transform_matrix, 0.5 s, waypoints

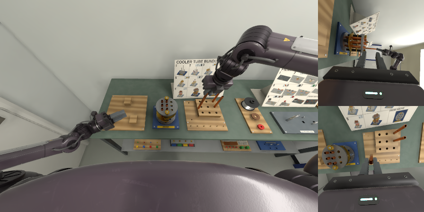R 494 -255 1139, 24 -1 -97, -1 -100 0, 13. L 415 196 1051, 48 -88 0, 0 0 100, 28. Base. Head 0 56. Camera 126 0 1562, 56 0 -83, 0 -100 0
right matrix: 0.970 -0.014 0.244 0.494 -0.013 -1.000 -0.006 -0.255 0.244 0.003 -0.970 1.139; gripper: 0.013
left matrix: 0.876 0.001 0.482 0.415 0.482 0.003 -0.876 0.196 -0.002 1.000 0.002 1.051; gripper: 0.028
base: 0.000 0.000 0.000
head: -0.002 0.978

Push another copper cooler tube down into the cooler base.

right matrix: 0.970 -0.014 0.242 0.471 -0.014 -1.000 0.000 -0.081 0.242 -0.003 -0.970 1.171; gripper: 0.008
left matrix: 0.876 0.001 0.482 0.415 0.482 0.003 -0.876 0.198 -0.002 1.000 0.002 1.051
